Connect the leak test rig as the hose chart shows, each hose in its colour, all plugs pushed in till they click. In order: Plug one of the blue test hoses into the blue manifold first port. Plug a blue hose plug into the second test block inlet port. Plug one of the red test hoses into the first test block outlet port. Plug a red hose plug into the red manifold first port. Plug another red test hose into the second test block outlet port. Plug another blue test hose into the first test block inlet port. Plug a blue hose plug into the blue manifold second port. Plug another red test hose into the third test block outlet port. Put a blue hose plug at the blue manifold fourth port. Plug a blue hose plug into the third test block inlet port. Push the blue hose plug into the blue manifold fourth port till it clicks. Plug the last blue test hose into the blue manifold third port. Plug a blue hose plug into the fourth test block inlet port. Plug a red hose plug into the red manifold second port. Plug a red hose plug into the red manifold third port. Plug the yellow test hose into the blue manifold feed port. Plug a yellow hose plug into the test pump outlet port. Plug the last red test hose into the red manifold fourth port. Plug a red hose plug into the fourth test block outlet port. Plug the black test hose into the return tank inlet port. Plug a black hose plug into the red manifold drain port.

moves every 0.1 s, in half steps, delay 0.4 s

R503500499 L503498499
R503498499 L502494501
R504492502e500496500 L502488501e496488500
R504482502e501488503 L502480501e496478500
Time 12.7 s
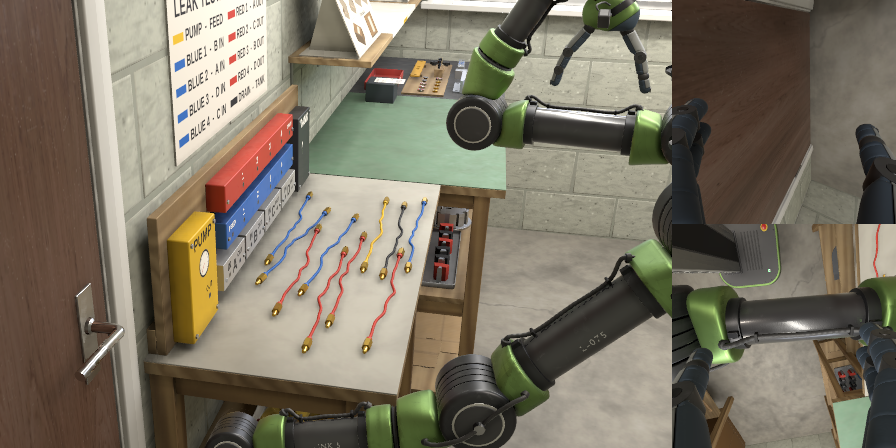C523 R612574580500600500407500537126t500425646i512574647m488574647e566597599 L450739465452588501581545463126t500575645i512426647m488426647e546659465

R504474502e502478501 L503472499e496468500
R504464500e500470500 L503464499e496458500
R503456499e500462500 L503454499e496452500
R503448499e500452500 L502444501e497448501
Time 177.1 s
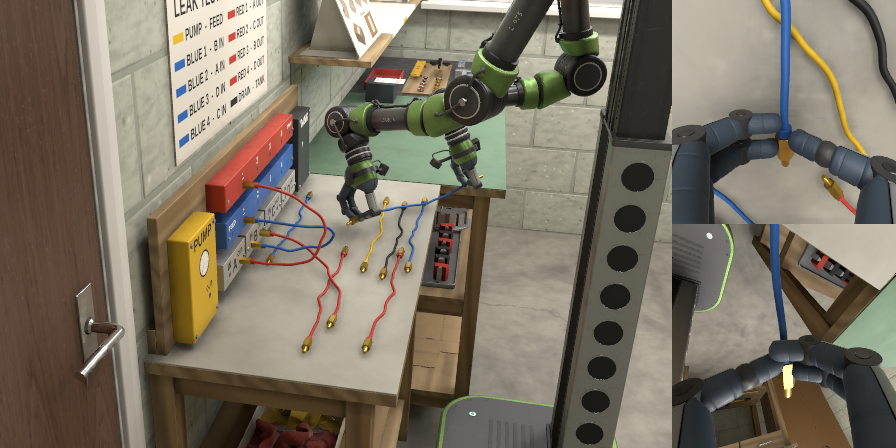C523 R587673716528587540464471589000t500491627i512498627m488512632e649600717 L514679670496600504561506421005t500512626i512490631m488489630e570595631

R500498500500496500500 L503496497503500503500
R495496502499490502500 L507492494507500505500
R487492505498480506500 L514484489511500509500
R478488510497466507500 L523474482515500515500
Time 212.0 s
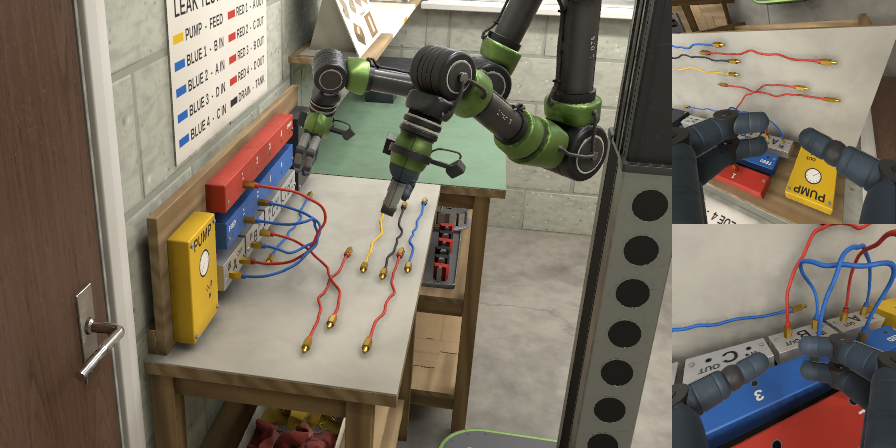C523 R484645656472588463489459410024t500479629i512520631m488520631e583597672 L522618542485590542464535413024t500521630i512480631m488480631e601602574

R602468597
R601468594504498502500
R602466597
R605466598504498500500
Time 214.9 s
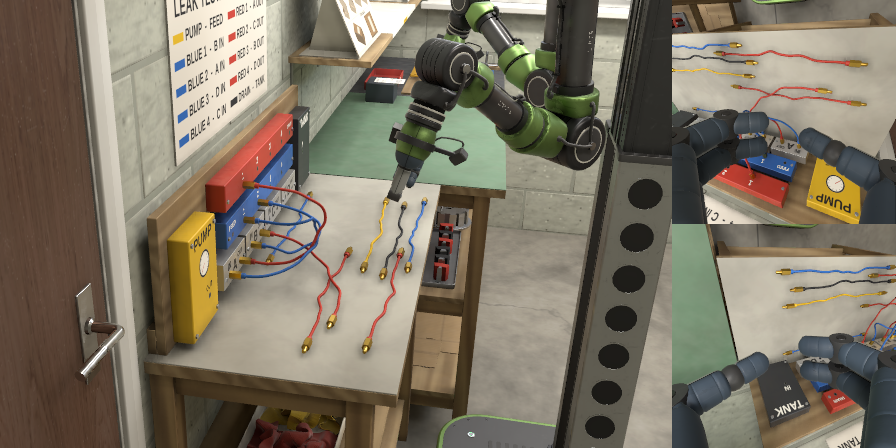C523 R567618750469590469495465406024t500479629i512520631m488520631e625602687 L526618561485590542464535413024t500521630i512480631m488480631e606602593

hold
hold
hold
hold
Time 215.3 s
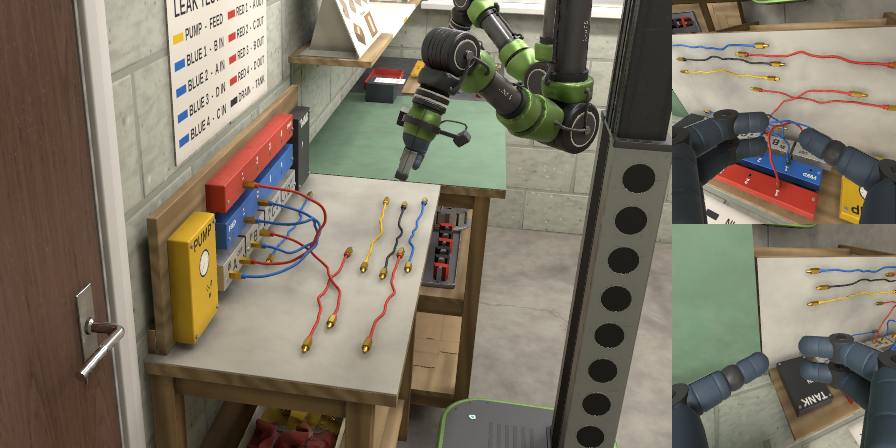C523 R572619768469589468495465406024t500479629i512520631m488520631e629602703 L530617580485590541464534413024t500521630i512480631m488480631e609602610

hold
hold
hold
hold
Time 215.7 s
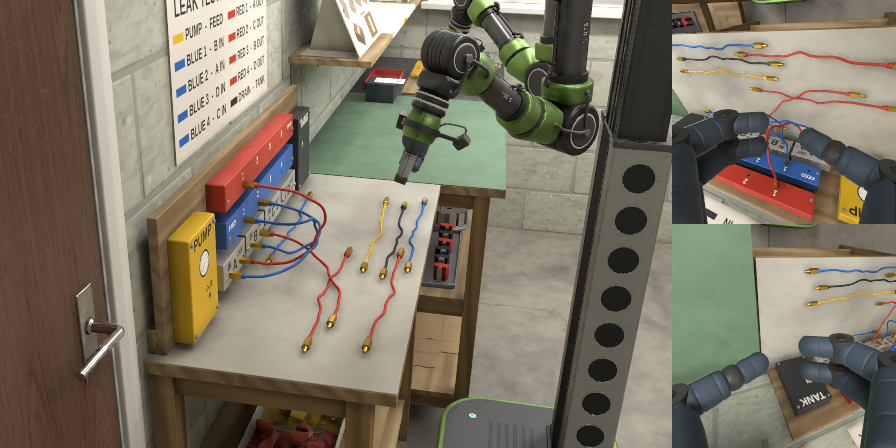C523 R571618766469590469495466406024t500479629i512520631m488520631e629602704 L530618578485590542464535413024t500521630i512480631m488480631e609602611

hold
L503510503500506500500
L503520512496512498500
L503540528494524498500
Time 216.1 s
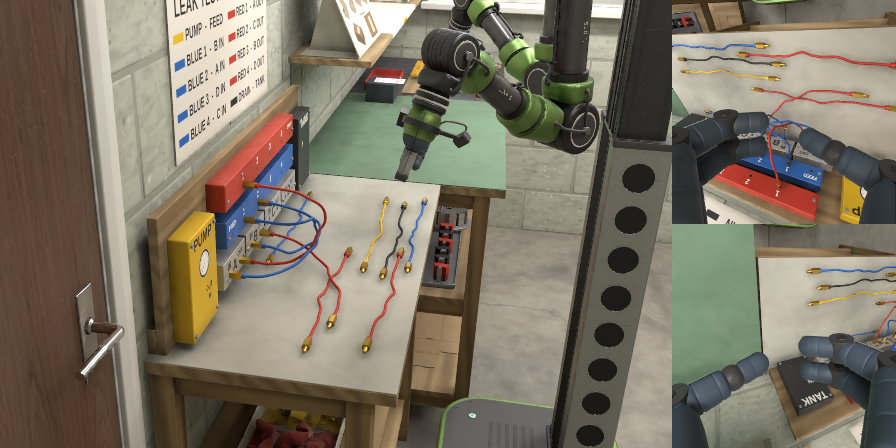C523 R572619768469590468495465406024t500479629i512520631m488520631e629602704 L530617579485590542464534413024t500521630i512480631m488480631e609602611

L501556538490536498500
L501578548487548499500
L498592554485554500500
L501602557485560500500
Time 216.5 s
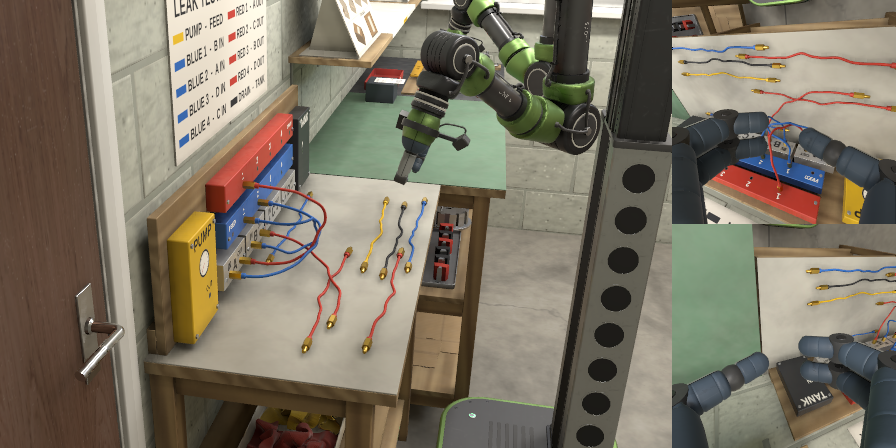C523 R571618767469590469495466406024t500479629i512520631m488520631e629602704 L530619580487590542462534414024t500521630i512480631m488480631e610602611

L504606561484560502500
L508606567484560502500
L509602574483560504500
L511596579485562504500
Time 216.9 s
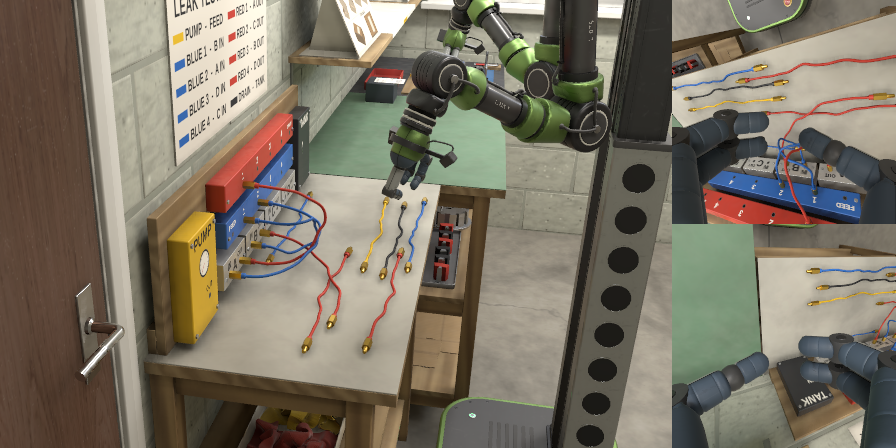C523 R571618767469590468495465406024t500479629i512520631m488520631e629602704 L530631587498593537442529424024t500521630i512480631m488480631e617601612

L513590584486562503500
L514584593486562503500
L513580600487562505500
L515570605487562510500
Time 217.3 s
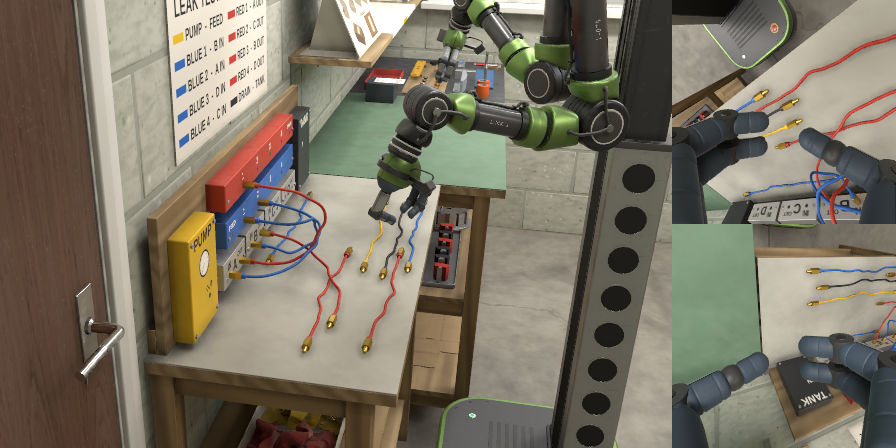C523 R571618767469590469495465406024t500479629i512520631m488520631e629602704 L531649598510596526418523447024t500521630i512480631m488480631e624600610

L519560606488562512500
L520546605491556516500
L518534595495550517500
L514522574498538514500
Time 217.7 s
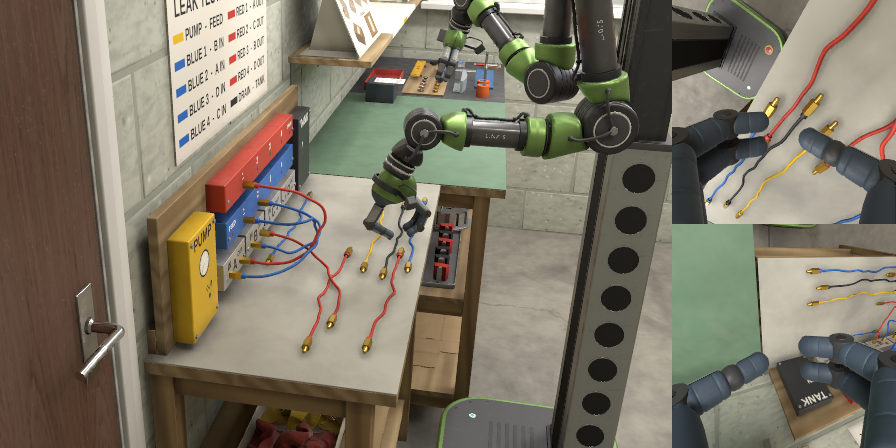C523 R571618767469590468495465406024t500479629i512520631m488520631e629602704 L533665613517598512404519479024t500521630i512480631m488480631e626599602

L512514553500526509500
L506508531502514505500
hold
hold
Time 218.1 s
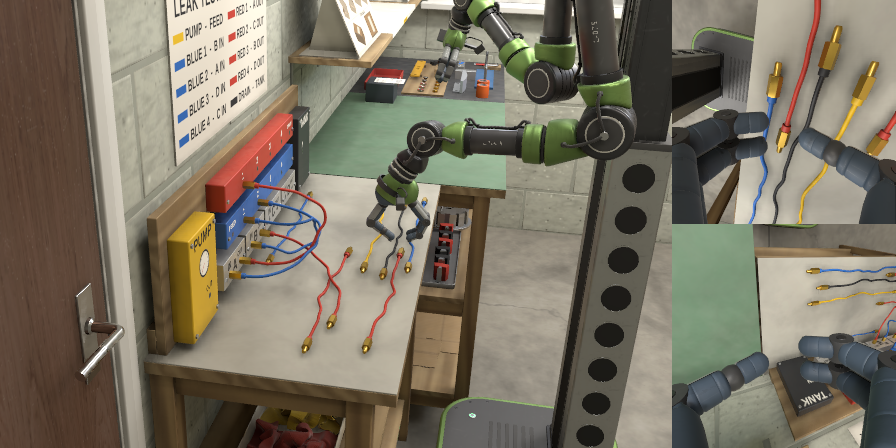C523 R571618767469590468495465406024t500479629i512520631m488520631e629602704 L536674631511599499401511512024t500521630i512480631m488480631e624599593

hold
hold
hold
hold
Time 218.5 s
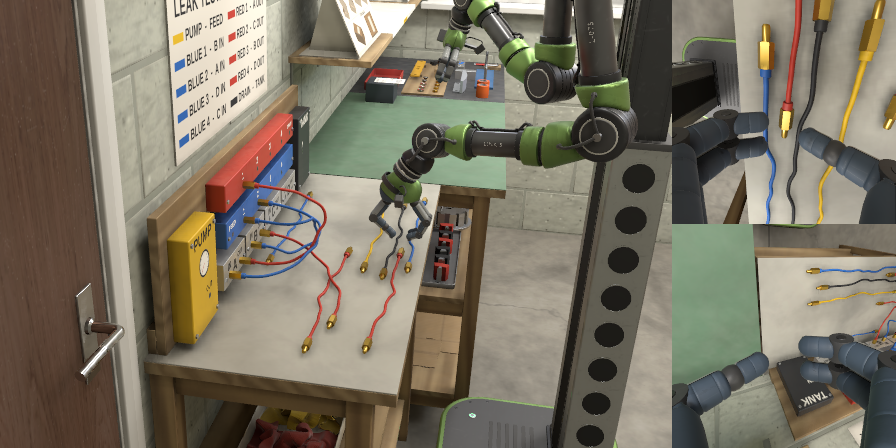C523 R571618767469590468495465406024t500479629i512520631m488520631e629602704 L537676638506600498403507524024t500521630i512480631m488480631e622599591

L501498498
L499500497
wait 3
L502532496t500495500i500504500m500504500
L502564496500502500500i500505500m500505500
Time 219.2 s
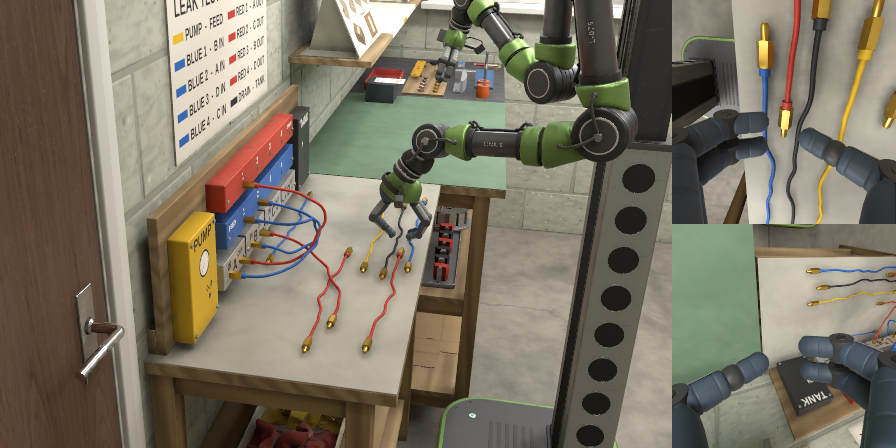C523 R571618767469590468495465406024t500479629i512520631m488520631e629602704 L537676638506600499403506524024t500521630i512480631m488480631e622599591

L502574494i500505500m500505500
L502558496t500498499i500501500m500501500
L501536498499500502500t500495498i500503499m500503499
L501522498t500499500i500501500m500501500
L504514495t500501501i500502500
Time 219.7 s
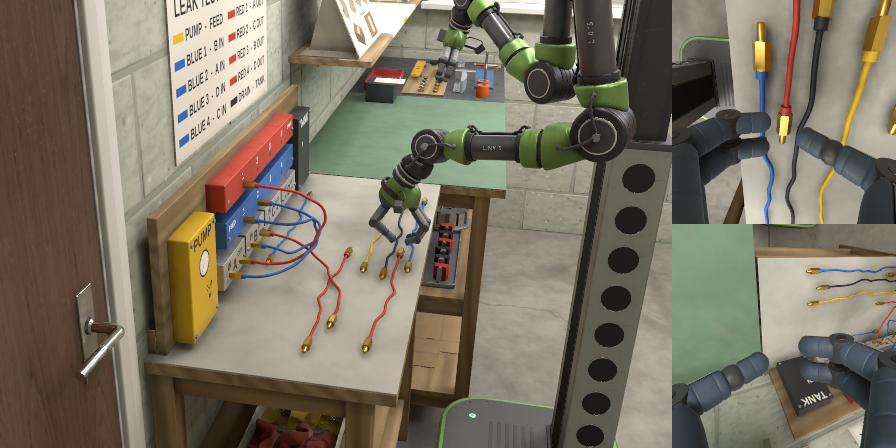C523 R571618767469590468495465406024t500479629i512520631m488520631e629602704 L536681638506600499403506524018t500517630i512482631m488482631e621600592

L507514494m500501500
Lt500503502
Li500504500m500500501
Li500505500
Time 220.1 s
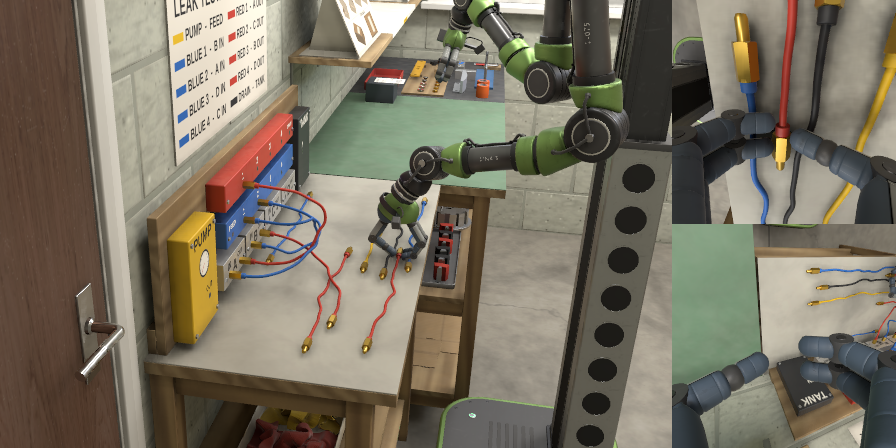C523 R571618767469590468495465406024t500479629i512520631m488520631e629602704 L536688637505600498403506525011t500513628i512485630m488485630e619600593

Lm500499500
L505508493i500505500
L505504493i500501499m500500501
L505500493t500497500i500504498m500504499
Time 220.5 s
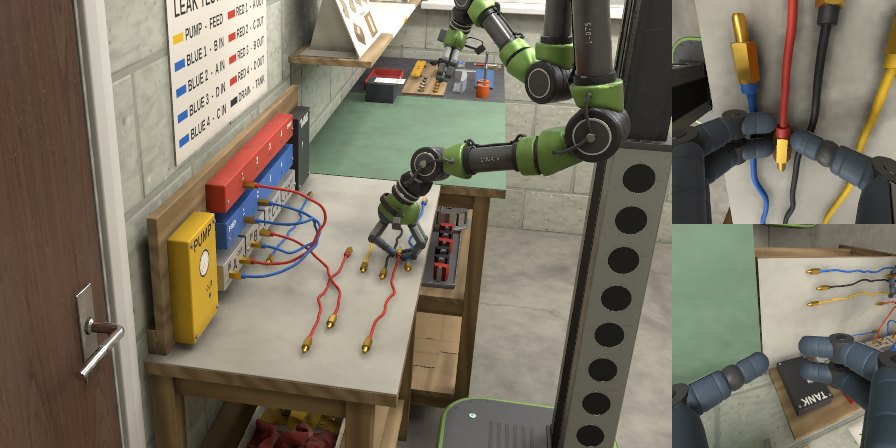C523 R572618768469590468495465406024t500479629i512520631m488520631e629602704 L536688637505600499403505525011t500514627i512486631m488485630e619600593

L505494493t500492496i500507496m500508497
L504486495t500491495i500508496m500508496
L502474496t500493496i500506497m500506497
L503458499
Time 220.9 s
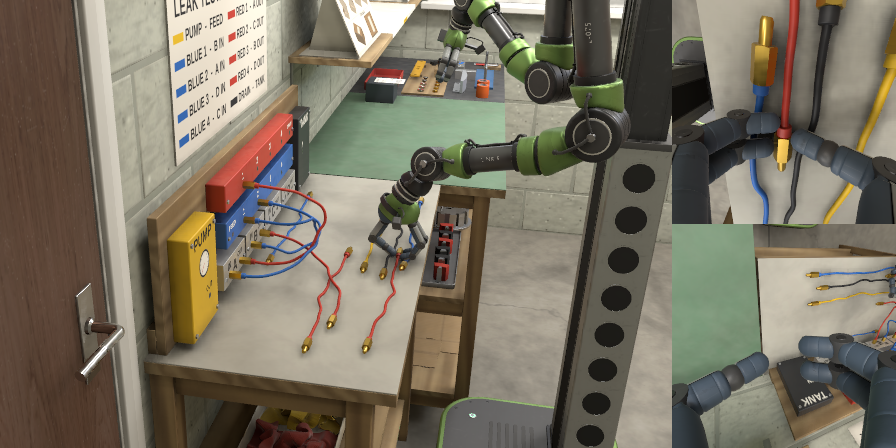C523 R572619768469590468495465406024t500479629i512520631m488520631e629602704 L536688637505600499403505525011t500514628i512488631m488485630e620600593

L502448501t500494497i500507496m500506497
L504458502t500493497m500507497
Li500508496
hold
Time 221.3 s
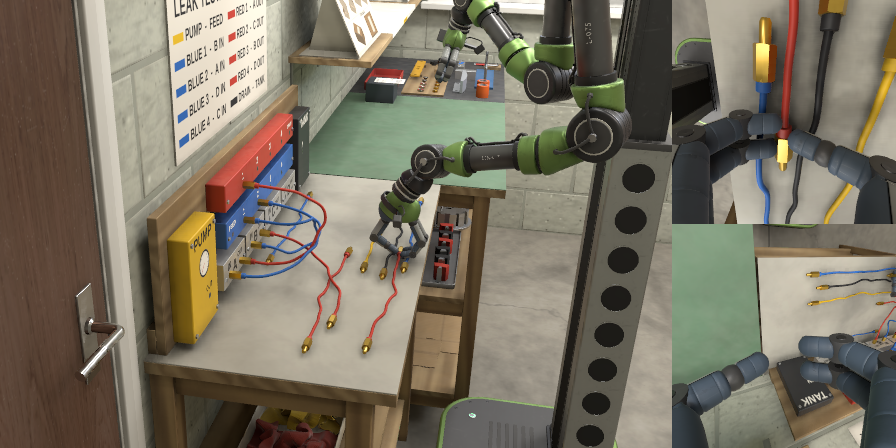C523 R571618767469590468495465406024t500479629i512520631m488520631e629602704 L536686637506600498403506525006t500512626i512490630m488488630e620600593

L500498500t500492496i500509495m500508496
Li500510494m500509495
Lt500491495
hold
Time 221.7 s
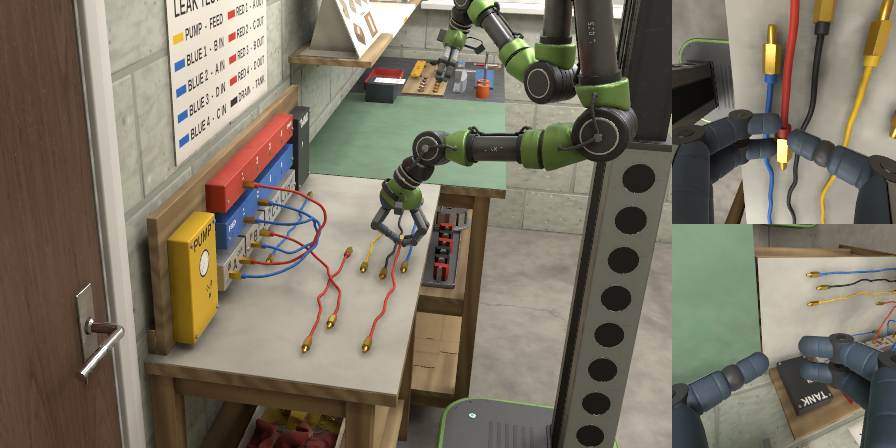C523 R571618767469590468495465406024t500479629i512520631m488520631e629602704 L537679637506600498403506525005t500511626i512490630m488488630e622599591

L497494501501496498500t500490494i500511493m500510494
L491486505501490498500
L481474514500478496500
L469462521501466494500
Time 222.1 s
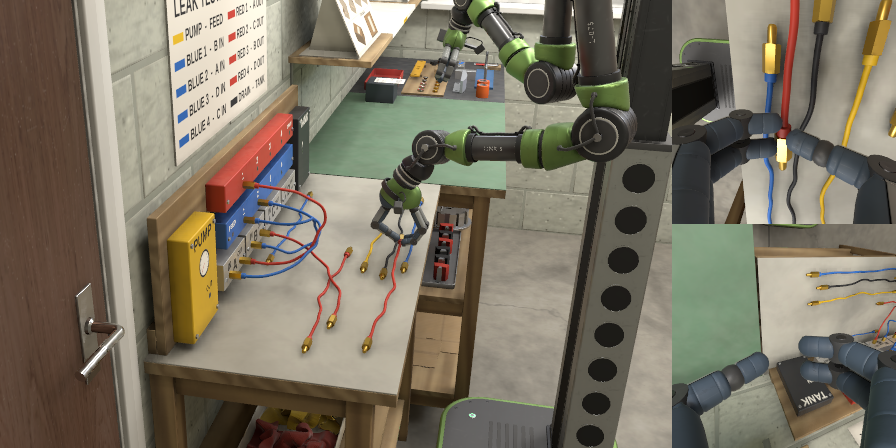C523 R571618767469590468495465406024t500479629i512520631m488520631e629602704 L537679637506600498403506525004t500510626i512490631m488488630e622599591

L453454532500454491500
L441450540500446489500
L432454547502440490500
L427460551503438488500
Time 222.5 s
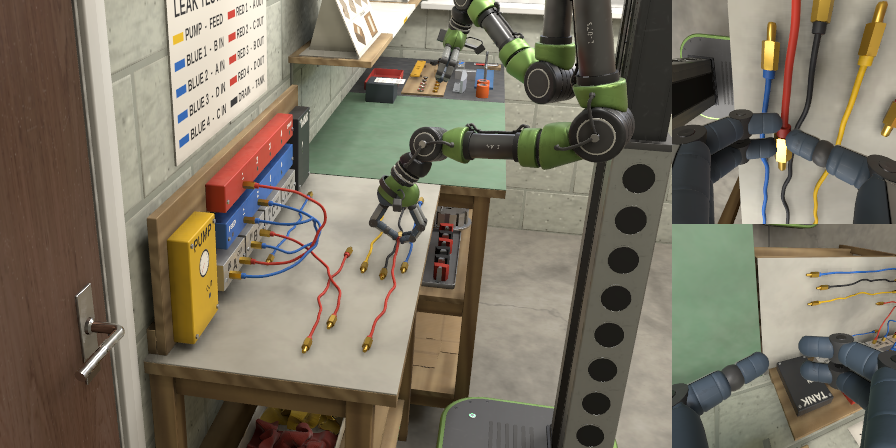C523 R571618767469590468495465406024t500479629i512520631m488520631e629602704 L535677638507600499402507519004t500510626i512490631m488488631e620600592

L424468554505436489500
L421476557505436489500
L417484560507434490500
L414492563506434492500
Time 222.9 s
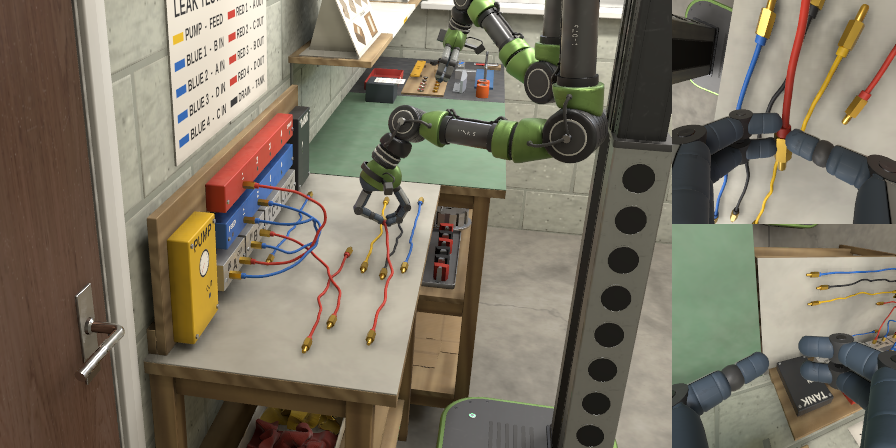C523 R571618767469590469495465406024t500479629i512520631m488520631e629602704 L526669644513599503401513490004t500510626i512490631m488488631e609602599

L415502561508436492500
L418512558508436492500
L422524553509438493500
L426532550511438496500
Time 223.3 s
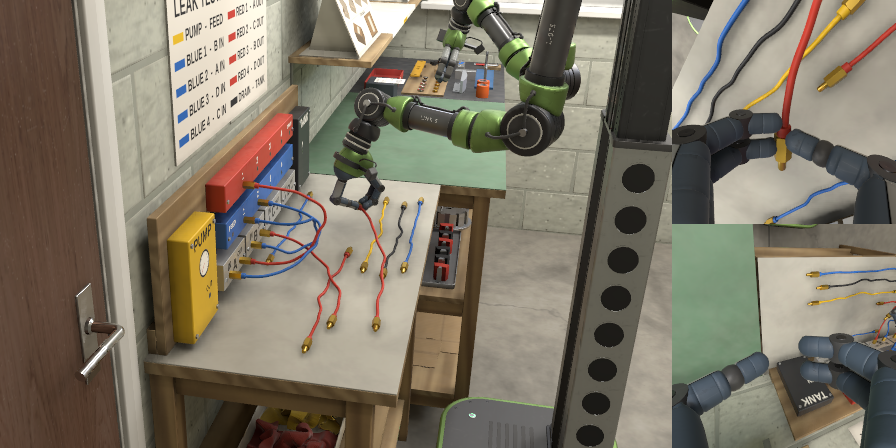C523 R571618767469590468495465406024t500479629i512520631m488520631e629602704 L512665654517598512414520454004t500510626i512490631m488488631e591602610

L431538548510440498500
L435540544510444498500
L444536534509454500500
L450530524506466501500
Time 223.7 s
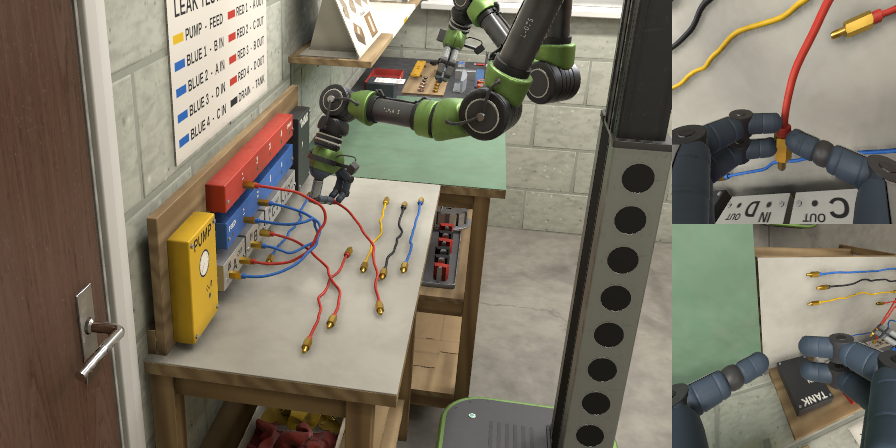C523 R571618768469590468495465406024t500479629i512520631m488520631e629602704 L497667665515596523438527426004t500510626i512490631m488488631e573598621

L463518514504478500500
L473508508
L484502502
Lt500493496i500510494m500509495
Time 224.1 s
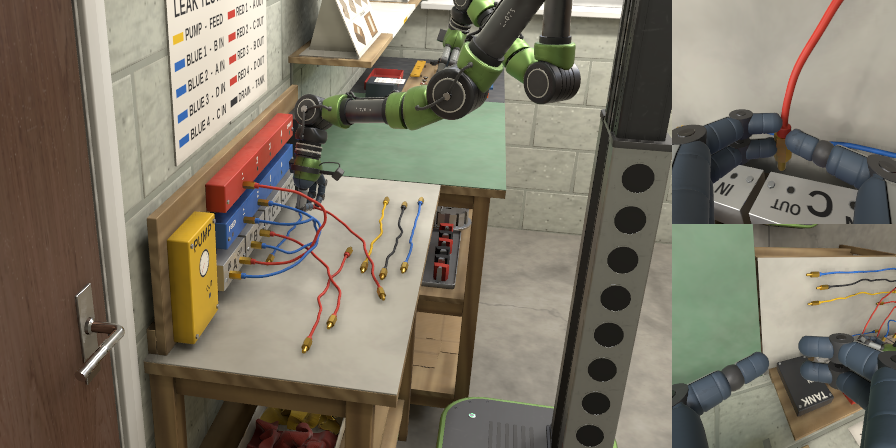C523 R571618768469590468495465406024t500479629i512520631m488520631e629602704 L485674673508594532466533412004t500510626i512490631m488488631e558590629

Lt500494498i500508496m500508496
hold
hold
Li500509495
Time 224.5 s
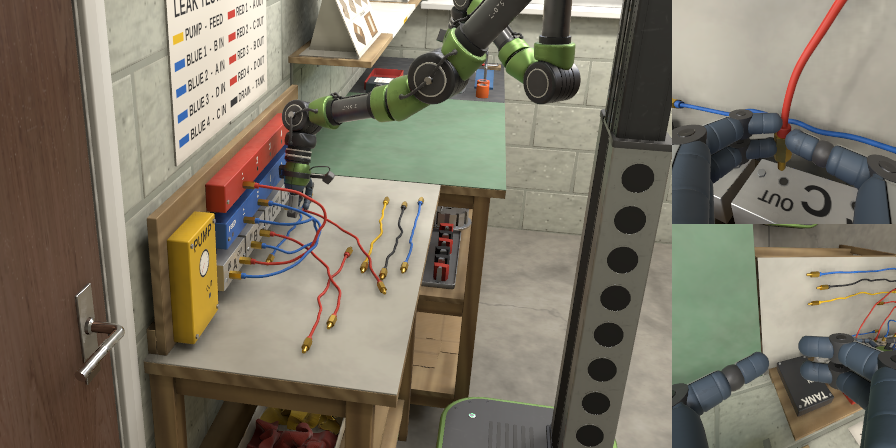C523 R571619768469590468495465406024t500479629i512520631m488520631e629602704 L480677675505594534475534409004t500510626i512490631m488488631e550584633

L498498499
L489500500500498500500
L478500499501496498500
L476498500
L478498501500498500500t500493496m500509495
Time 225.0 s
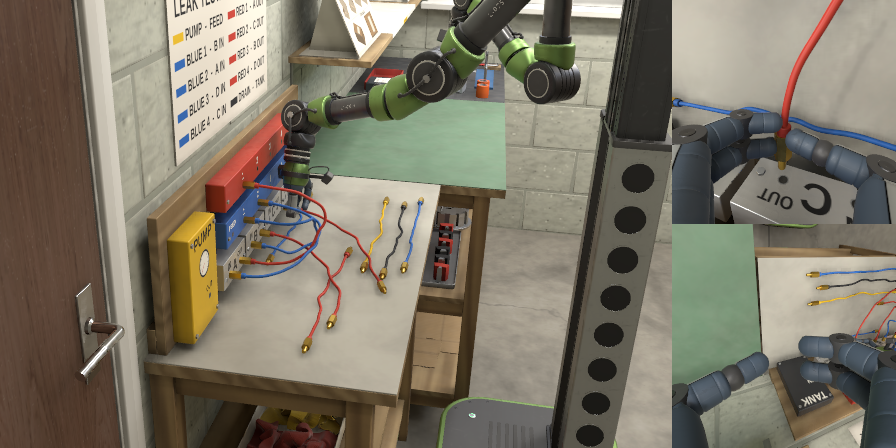C523 R571618768469590468495465406024t500479629i512520631m488520631e629602704 L479677675505594534475534409004t500510627i512490632m488488631e550584633

L483498504500498504500
L488496503501498507500i500509494
Lt500492496i500510494m500510495
L496496500t500490495i500511493m500511494
